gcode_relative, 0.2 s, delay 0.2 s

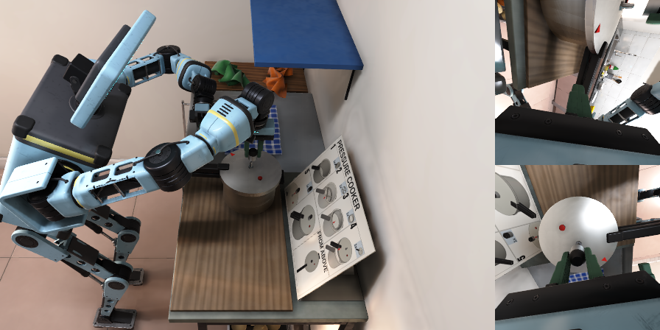R 610 -52 1100, 0 0 -100, -100 0 0, 27. L 444 60 1034, 0 -87 -50, 0 -50 87, 0. Base. Camera 528 -940 1954, 5 70 -71, 100 -2 5

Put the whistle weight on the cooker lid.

T1 G91 G1 X0.0 Y0.0 Z0.0 A0.0 B0.0 C0.0 S0.0
